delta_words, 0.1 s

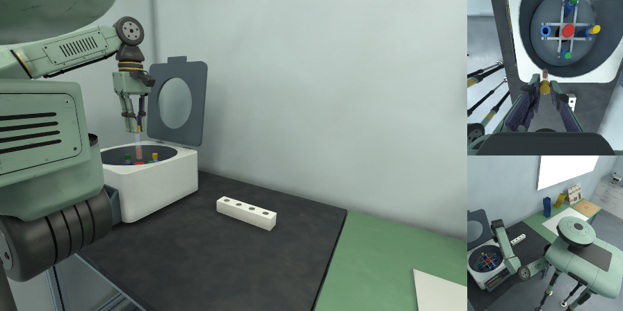R -282 109 673, 0 100 0, 55 0 84, 18. Base. Camera 385, 1 27 96, 100 -2 0

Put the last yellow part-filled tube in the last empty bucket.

R left 35 up 1 away 24 tipaway 0 close 18 B500500500
